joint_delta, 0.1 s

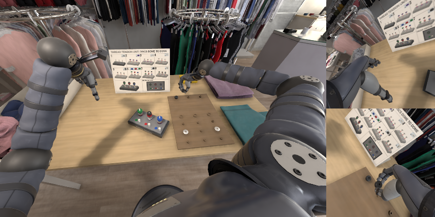R joints 85 78 -90 100 73 -50 25, 556 -425 101, 0 0 -100, 100 5 0, 17, tips 15 32 124, 23 65 125, 6 62 124, -10 43 56, -22 42 51. L joints 67 6 -38 92 24 -111 41, 609 47 238, 0 0 -100, -100 0 0, 96, tips 15 12 123, 21 -106 124, 4 -106 125, -13 -107 122, -28 -104 102. Torso joints 654. Base. Camera 120 -38 544, 59 -32 -74, -47 -88 0

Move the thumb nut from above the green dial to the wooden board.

R489503499494449492587485t502515495i499493498m500494498r500500500l501499501 B500500500
